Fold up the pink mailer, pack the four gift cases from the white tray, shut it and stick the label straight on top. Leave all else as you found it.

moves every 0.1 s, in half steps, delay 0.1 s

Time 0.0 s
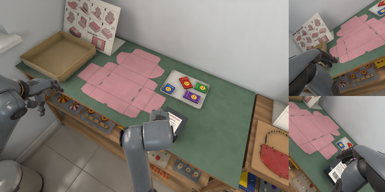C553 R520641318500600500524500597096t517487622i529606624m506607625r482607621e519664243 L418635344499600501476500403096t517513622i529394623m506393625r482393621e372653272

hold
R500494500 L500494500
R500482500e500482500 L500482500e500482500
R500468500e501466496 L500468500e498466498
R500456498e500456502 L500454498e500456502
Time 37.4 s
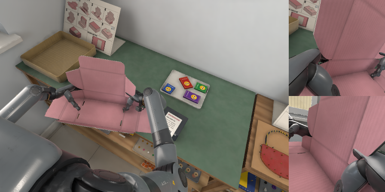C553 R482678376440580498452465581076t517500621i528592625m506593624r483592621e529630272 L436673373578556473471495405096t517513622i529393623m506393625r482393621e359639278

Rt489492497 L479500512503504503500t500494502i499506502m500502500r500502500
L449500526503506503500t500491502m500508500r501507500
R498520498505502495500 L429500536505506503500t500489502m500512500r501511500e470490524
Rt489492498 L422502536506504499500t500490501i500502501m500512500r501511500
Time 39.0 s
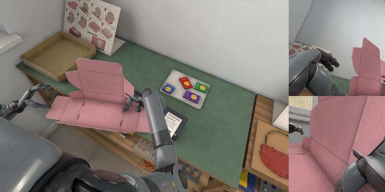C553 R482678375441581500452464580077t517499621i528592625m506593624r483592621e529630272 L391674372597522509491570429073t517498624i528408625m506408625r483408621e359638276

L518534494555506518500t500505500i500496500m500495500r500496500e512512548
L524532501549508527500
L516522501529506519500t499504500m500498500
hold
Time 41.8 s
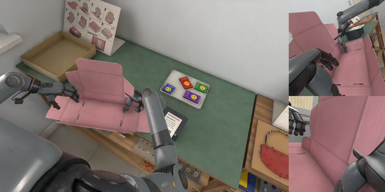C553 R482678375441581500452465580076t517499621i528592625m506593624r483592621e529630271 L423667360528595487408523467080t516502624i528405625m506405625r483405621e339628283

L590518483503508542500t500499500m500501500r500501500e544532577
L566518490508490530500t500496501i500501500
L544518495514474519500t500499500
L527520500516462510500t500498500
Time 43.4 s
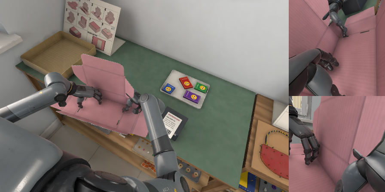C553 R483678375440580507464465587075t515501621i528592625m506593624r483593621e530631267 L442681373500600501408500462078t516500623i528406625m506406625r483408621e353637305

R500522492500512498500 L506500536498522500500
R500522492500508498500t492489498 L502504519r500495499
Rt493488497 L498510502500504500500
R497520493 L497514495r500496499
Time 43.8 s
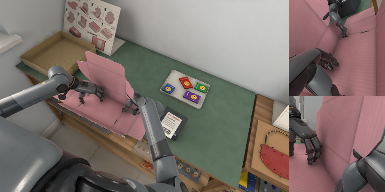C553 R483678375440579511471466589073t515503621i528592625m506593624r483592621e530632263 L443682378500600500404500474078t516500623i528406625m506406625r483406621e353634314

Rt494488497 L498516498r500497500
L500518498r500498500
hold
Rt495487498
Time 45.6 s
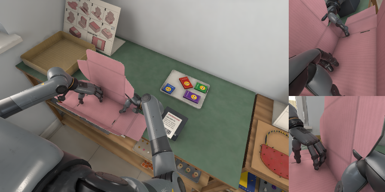C553 R479677374429570501469468589085t515492621i528595625m506593624r483592621e527633267 L442682378501600502403501474079t517503623i528406625m506410624r483408622e352634313

R480526498t502514503 Lm500492501
R478530497t501512502i500494501r500499500 Lt503493501m500491501r499493498
R478530497t500510501i500494501 Lt503493501m500490501
Lt503493501
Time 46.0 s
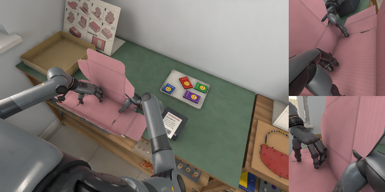C553 R479678374430572499467469589080t518496623i528596624m506590625r484587621e527632269 L442682378500600502404501474078t517502623i528406625m506409624r483407621e352634313

R476528497m500501500 Lt503492501m500490501r499494499
Rt499508501i500495501 L504518499m500489501
R479526495t498506501i500496500 Lt502492501r499494499
R482516496m500501500 Lm500489501
R487506495t498505501
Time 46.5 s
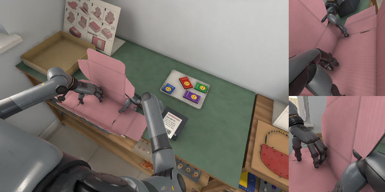C553 R479678374430572498466470589080t518497623i528597624m506591624r484587621e527632270 L442682377500600502404501474078t517501624i528406625m506407625r483406621e352634313

R491496496t499504501i500496501m500501500
R494486499t500502500 Lm500489500
R496486501t500503500 L502518500
Rt501507501i499494501m500499500 Lr499494500
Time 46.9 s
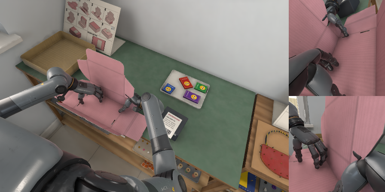C553 R479677373430572498467470590080t517497623i528597624m506592624r484587621e528632268 L442682377501600502403501474077t517500624i528406625m506406624r483406621e352634313

R492496500502500502500t501510501i499493501 L504520501t502494500
R486496499t501508501i499494501 Lr500495500
R482496500502500502500 Lr500496499
R478498499t502508501i499495500 Lt501495501m500494501
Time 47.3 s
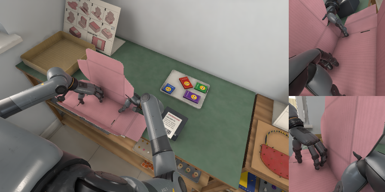C553 R479677373430571499468470590080t516497623i528596625m506591624r484587621e528632267 L443682377501600502403502474079t517500623i528406625m506402624r483406622e352634313

R473498500503498503500t503508501i499496500 L500520502m500495501
R471498502503498505500
R473498502t501507501m500501500 Lm500496501
R475500501t500506501i500497501 Lr499492498
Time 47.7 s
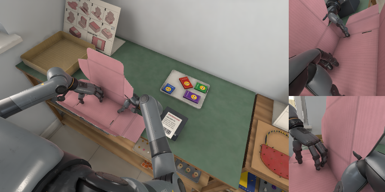C553 R478677373429570501470469590081t516496623i528595624m506591624r484587621e527633266 L442682378501600502403502474080t516501624i528406625m506403625r483408622e352634313

R475506501t501505501 Lm500496501
R477514501i500498501 Lt503494501m500497501r499491498
R477520501t501507501i500496500 L502518498t504494501r499489498
R478524499t500510502i500495501m500499500 Lt502495501i500502500m500499500r499494499
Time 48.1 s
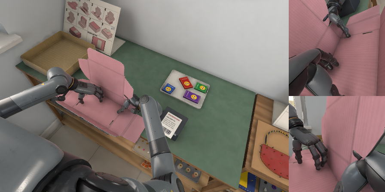C553 R477678373428570501471468590082t517495623i528595625m506592624r484587621e526633267 L442682378500600502404501474080t515501624i528406625m506403625r483408621e352634313

R478526497t500513502i500493501m500498500 Lt502492501i500504501m500501500r500497500
Ri500494501 Lt502489501i500506501m500503500
R476524497t499511501m500499500
Lt502489501
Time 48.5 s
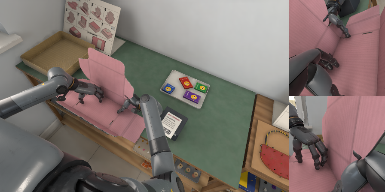C553 R478678373429570500470469590081t519495623i528596625m506590624r484587621e526633267 L443682378500600502403501474077t515501624i528410625m506404625r483409621e352634313

R479522495m500501500 Lt502491501i500502500
R485514493502500500500 Lt502493501i500501500m500501500
R494506490502504500500e507500479 Lt502494501i500500499
R503496488502506500500e511496476 Lt502495500i500499500
R511490488502508500500e509498469 L500518500t502497500i500498500
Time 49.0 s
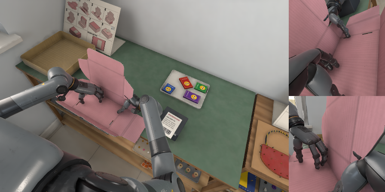C553 R478678373429571501470469590080t517498623i528597624m506591624r484587621e528633266 L443682377500600501403500474075t515499624i527410625m506404624r483409622e352634313

R508492490502518500500t500507501i499491501m500499500 Lt502498500
R503498488504528501500i499491501 Lt502498501i500498500
R494504489504530501500t500507500i499491501m500496500r500498500 Lt502499501
R487508493502526500500t500508500i499491501
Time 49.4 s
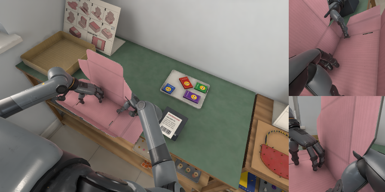C553 R479677371430571513485468594068t517507624i528593625m506590624r484587621e528634255 L443682377500600501403500475076t514500623i528409625m506405624r483409622e352634314

R484514499502516502500t500508500i499491500m500496500r500497500
R484520500t500508499i499490499m500496499r500496500 Lt503496500i500501500
R485528501498500500500t500509498i499489499m500494499r500495500 Lt503493500i500502500m500502500
R490532500t499492499i500497499m500501500r500502500 Lt503492501i500503500
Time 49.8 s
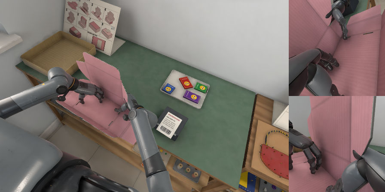C553 R478678371431569521495467594055t517515624i527588625m506585624r484584621e526635253 L443682377500600502403500475077t514500624i528408625m506405624r484410622e352634313

R490526498i500498500 Lt503494501i500501500
Lt503495501m500501500
Rt498489501 Lt503497501i500499500
Rt498488500 Lm500500501
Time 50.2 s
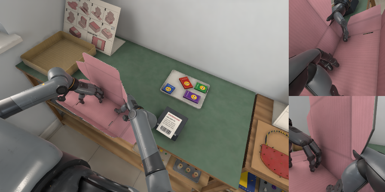C553 R477679371431570521495467594055t519515623i527587624m506586624r484586621e525635254 L443682377500600502403501475076t514500623i528409625m506406624r484410622e352634313

Rt497486500i500497501 Lt503498501
Rt497485500 Lt503499500
R491520496498496498500t496484499 Li500499500m500499500
R488520497499492496500t495483499 Lt503497500
R486522497499490496500t494483499i500497500 Lt503497501
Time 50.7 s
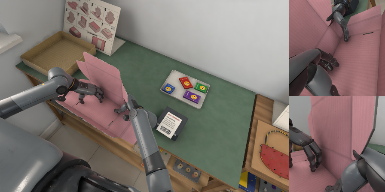C553 R477679371431570519493467594057t520513624i527587625m506586624r484586621e526635255 L443682377500600502403501475077t514501623i528408625m506406624r484410622e352634313

R487522495497490495500t493482498 L497512503t503498501
R487522495t492482498 L494486501496496501500
Rt491481498i500497500 L486456499496492499500
Rt490482498 L465438501497478497500t501500500i500499500e480496469
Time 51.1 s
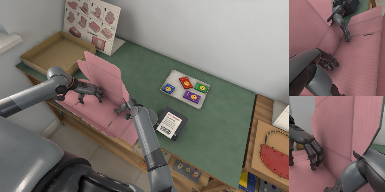C553 R477679372431570516489468594060t521509624i527586625m506586624r484586621e527634256 L442680377500600501404500473076t516499624i528408625m506405624r483408622e352634313

Rt489483498 L440438501495462495500t500502500i500498500
Rt488483497 L425444514494452490500t500503499r500499500
L415450531492450488500i500498499m500499500r500498500
Rt487483497 L414460549490452488500t500502500i500498500
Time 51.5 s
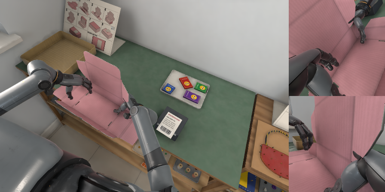C553 R476679372431571516489468594060t520509624i527585625m506586624r484586621e527634257 L429666378506600499416505446079t517501624i528406625m506405624r483405621e346633303

Rt487484497 L421472560490456488500t500502500
R494524490501498496500i500501500 L432486565491460486500i500499500
Rt487486496 L447500566491468486500m500499500r500499500
L466518562490476488500e521514517
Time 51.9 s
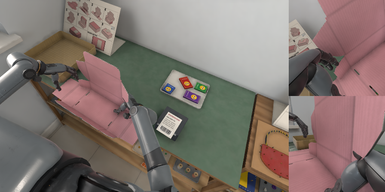C553 R476679371431571515488468594060t519509623i527585625m506586624r484586621e527634257 L413661391519598495438508422082t516503623i528404625m506404624r483404621e344632298

Rt486486496 L486530556490480488500t500501500i500499500m500499500
R497524493t487487497 L507542544493484484500
Rt487488497 L522548529496488481500i500499500m500499500r500499500
L535546510499490475500
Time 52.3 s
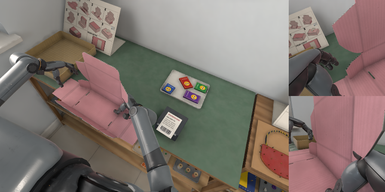C553 R476679371431571515488468594061t518509622i527586625m506586624r484586621e527634256 L412668401531595492450510414084t516504623i528403625m506403624r483403621e349635302

Rt486488497 L539540492501488469500m500499500
L538530478503484466500
L533520472503484466500
L518510482503490478500
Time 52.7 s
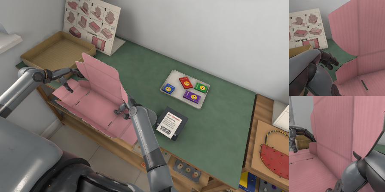C553 R475679371431571515489468594061t518509621i527587625m506586624r484586621e527634256 L420675399553585498462521410085t516504623i528403625m506402624r483402621e356639295

Ri500498500
Rt486488498 L502502502
hold
L500502502502500498500
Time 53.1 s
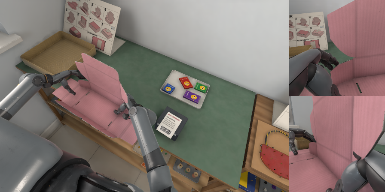C553 R475679371431571516489468594061t518509621i527587625m506586624r484586621e527634256 L422676397559581500466524409085t516504623i528403625m506402624r483402621e359640290

L498508500512502492500
L495514497523502489500
Ri500498500 L493516494530502486500
L492518492530504484500t501496500i500503500m500503500r500502500e483490486
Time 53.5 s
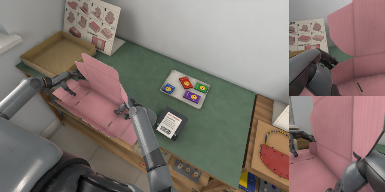C553 R475679371431571515489468594061t518509621i527587625m506586624r484586621e527634256 L422677397564577509467538413085t516504623i528403625m506402624r483402621e357639288

L492518488526506485500t500494500i500505500m500505500r500504500
Ri500497500 L495520485523510487500t497494500i499507500m500508500r501507500
L501518486525518489500t495495500m500505500r501510500
L506516489526522491500t495495500i500499500m500505500r501506500
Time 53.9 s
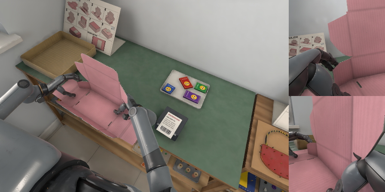C553 R475679371431571516489468594060t517509621i527587625m506586624r484586621e527634256 L419677394572567518466557425069t522494624i528408625m506409624r483408621e354637285

L508514493526524495500m500505500r500504500
L510512494523526497500t494501500m500505500r500504500
L510508494524528503500t494503500i500501500m500501500r500503500
L511506494523526507500t496493499i499508500m500503500
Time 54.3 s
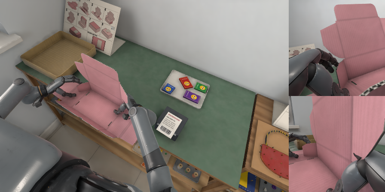C553 R475679371431571516489468594061t517509621i527586625m506586624r484586621e527634256 L420678391577562516456569443057t522484623i528407625m506414624r484415621e358639288

L513506497524524511500t497483497i499515500m500506499
Ri500497500 L513504495523522515500t499482497i499515500m500507499
L514500493523520517500t500493499i500508500m500503500
L514498493524516520500t499510502i500501500r500502500
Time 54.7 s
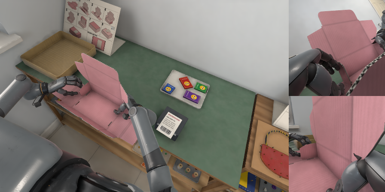C553 R475679371431571515489468594061t517509621i527586625m506586624r484586621e527634256 L422678390573567514441572464031t519468621i526422625m506420624r484415621e357639293

L514496493524512522500t498525503i501491500m500493501r500497500
L514498493524510522500t499514502i500499500m500501501r500505500e480492496
L516498493523506524500t499512500i501495500m500497500r500499500
L514502493520502523500t499508500i500498500m500501500r500502500
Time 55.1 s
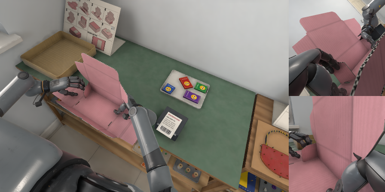C553 R475679371431571515489468594061t517509621i527586625m506586624r484586621e527634256 L425677388563575522427566483047t518482624i527419625m506418625r484417621e354638294

L506498501501498513500t499513500i501493500m500496500r500496500
L492494508483494504500t500504500i500502500m500503500r500503500
L487494512473492502500t500496500m500501500r500504500
L487494512469490501500t501484498i499508499m500504499r501506500
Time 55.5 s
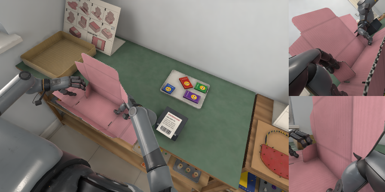C553 R475679371431571515489468594061t517509621i527586625m506586624r484586621e527635256 L424677388555581521422559479056t517489624i527417625m506417625r484417621e351637293

Ri500497501 L489494514469486501500t502472495i499513498m500506499
L489498514469484501500t502470492i499516497m500510498
L487502513469482501500t499511502i500497501m500502501
Rt487488498 L485502511471482502500t499521504m500499501
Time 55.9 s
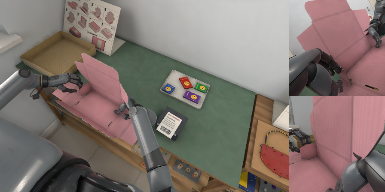C553 R475679371431571516489468594061t517509621i527586625m506586624r484586621e527634256 L421676390553584507425551458015t518460618i525433623m506425623r485422621e348635296

L486500509471482504500t499522504m500497501
Ri500497500 L489500506469480503500
L489500504471480504500
Ri500497499 L489498502471482504500i500501500
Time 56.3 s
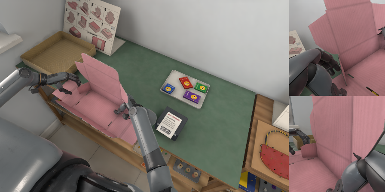C553 R475679371431571516489468594061t517509621i527586625m506586624r484586621e527634256 L418675391552585495432537436045t517484623i526422625m506423624r485422621e346634296

L490498500469482503500
L488496497469482503500
L489494495471482504500
L489492495471482504500t500502500i500497500m500498500r500498500
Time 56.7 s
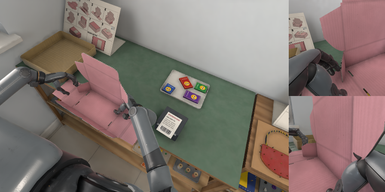C553 R475679371431571515489468594061t517509621i527586624m506586624r484586621e527634256 L415674389551584481443517420045t517484623i526423625m506422624r485422621e344632296

L487490495472484504500
L480490496476490507500t500502500m500498500
L471494500486502509500t500507500i501493500m500493500r499494500
L465500502498512508500t500503500i500498500m500497500r500498500
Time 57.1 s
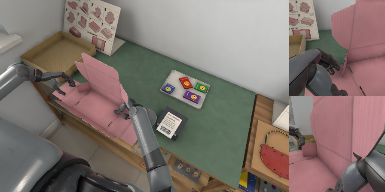C553 R475679371431571515489468594061t517509621i527586624m506586624r484586621e527634256 L411672388550582471449501414049t517486623i527420625m506420624r484420621e343631297

Ri500497501 L465504501503516507500t500507500i501494500m500493500r499494500
Rt488488498 L470506496505514507500t500502500i500499500m500498500r500498500
L475508491510508500500t500507500i501493500m500493500r499493500
L481514484514500491500t500502500i500498500m500499500r500498500
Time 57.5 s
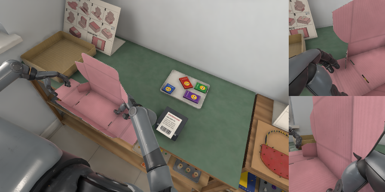C553 R475679371431571515489468594061t517509621i527586625m506586624r484586621e527634256 L403673387543585469441501419061t517492623i527415625m506414625r484414621e339628299

L484516478516496485500t500507500i501493500m500494500r499494500
L484514480515496487500t500510500i501490500m500490500r499490500
L490510490510498492500t500515499i501486499m500485500r499488499
L496504499t500514498i501488498m500486500r499489499
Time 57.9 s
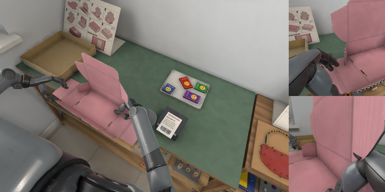C553 R475679371431571516489468594061t517509621i527586625m506586624r484586621e527634256 L400675382551584480443515419081t517502624i528404625m506405625r483405622e339629288

Li501492499r499492500
Lr499494500
Ri500497499
hold
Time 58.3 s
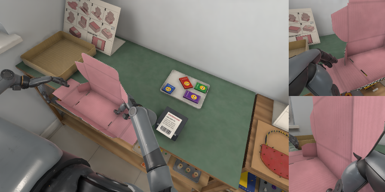C553 R475679371431571516489468594061t517509621i527586625m506586624r484586621e527634256 L400675382552583481443516419096t517513622i529395624m506394625r482394621e339629287

Rt487489498 Lr500499500
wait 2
L509502496495488495500
L517504489490474488500
L519504486489470485500
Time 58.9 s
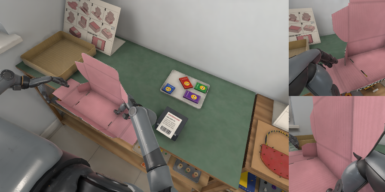C553 R475679371431571515489469594061t517509621i527586624m506586624r484586621e527634256 L401676382555581482449516415096t517513622i529396624m506393625r482393621e341630283

Ri500497501 L519504486490470488500
L519504486490470488500
L519502490488474487500
L528496512483488492500
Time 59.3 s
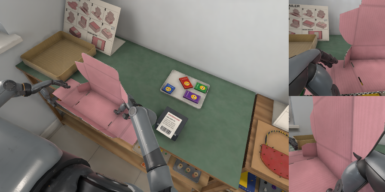C553 R475679371431571515489468594061t517509621i527586625m506586624r484586621e527634256 L405676378567574490471513405096t517513622i529396624m506393625r482393621e347631273

L537488535476500497500t500499501i500499500m500501500r500502500
L540488540474508498500r500501500
L539492529476510499500t501495502i500502501m500503500r500504500
L534498512482510498500t501494502
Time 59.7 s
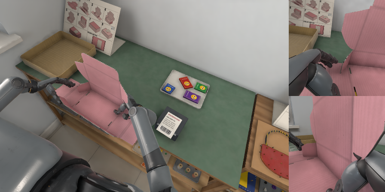C553 R475679371431571515489468594061t517508621i527586625m506586624r484586621e527634256 L413674384569569477471497404096t516513622i529395624m506394625r482394621e348634287

L529500498489510495500t501497501i500504501
L526502493491510494500t501496501i500501500r500505500
L524500493489510494500t501486503i500505501m500505500r500505500
L522500495489510495500t502472504i499511502m500510500
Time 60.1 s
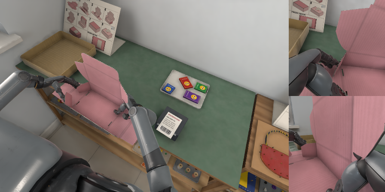C553 R475679371431571515489468594061t517509621i527586625m506586624r484586621e527634256 L418673383569564467464490407094t515509623i528402626m506396625r482398621e348635291

Ri500498499 L521498496491510496500t502473503i499511501r500503500
L524498493491508494500t502477501i500508500m500507500
L532498486493506494500i500500499
L541500480499504496500t501500499i501493498m500501500
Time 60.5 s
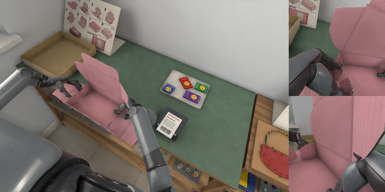C553 R475679371431571515489468594061t517508621i527586624m506586624r484586621e527634256 L423672381569558456456485412051t516480626i527418629m506407625r483403621e349636296

L546502477505502497500t500518499i502486497m500495500r500497500e521510480
L542506478509502496500t500533496i502482497m500486500r499490500
Ri500498501 L534506483512502492500t501532495i502480495m500486500
L520504492t501526494i502480494
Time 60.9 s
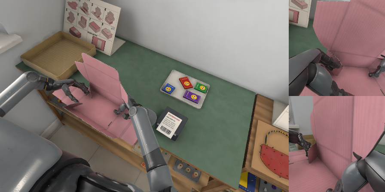C553 R475679371431571515488468594061t517509621i527586624m506586624r484586621e527634256 L431673376569557456454489412072t516494625i527409628m506402625r483400621e353637293

L506502499502500498500t501517494i502484494r500498500
Ri500497500 L502502502i501487495
Li501492496
Lt499500500
